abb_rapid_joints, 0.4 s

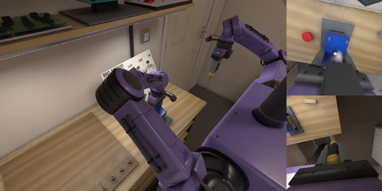R joints 126 86 90 131 2 -153 -66, 319 -319 1140, 0 0 -100, 2 -100 0, 30. L joints 124 9 54 101 -38 -69 97, 434 -5 945, 0 -1 -100, 11 -99 0, 57. Torso joints 750. Base. Camera 108 388 1523, 54 -49 -68, -67 -75 1
T_ROB_R: MoveAbsJ [126.4,86.0,89.9,130.6,2.0,-153.5,-65.6], vmax, fine, tool0;
T_ROB_R: g_MoveTo 29.6;
T_ROB_L: MoveAbsJ [123.9,9.3,54.0,101.4,-38.4,-69.0,97.1], vmax, fine, tool0;
T_ROB_L: g_MoveTo 57.5;
Set_torso [750.2];
Set_base [0.0,0.0,0.0];

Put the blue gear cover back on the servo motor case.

T_ROB_R: MoveAbsJ [126.4,86.0,89.9,130.6,2.1,-153.5,-65.5], vmax, fine, tool0;
T_ROB_R: g_MoveTo 20.4;
T_ROB_L: MoveAbsJ [123.7,9.1,53.8,101.6,-38.9,-68.4,97.2], vmax, fine, tool0;
T_ROB_L: g_MoveTo 47.5;
